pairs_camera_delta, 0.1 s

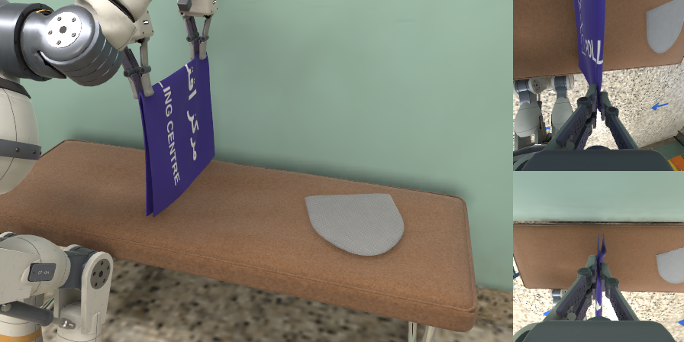R -140 -291 1178, -2 86 51, 95 17 -24, 4. L -225 -165 963, 20 94 29, 92 -8 -38, 4. Camera 664, -1 -86 -50

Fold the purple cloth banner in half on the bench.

R: position x=+0 y=+0 z=+0 rotation rx=+0.1 ry=-0.1 rz=+0.2 grip=-2 | L: position x=+0 y=+0 z=+0 rotation rx=-0.1 ry=+0.1 rz=-0.2 grip=-2
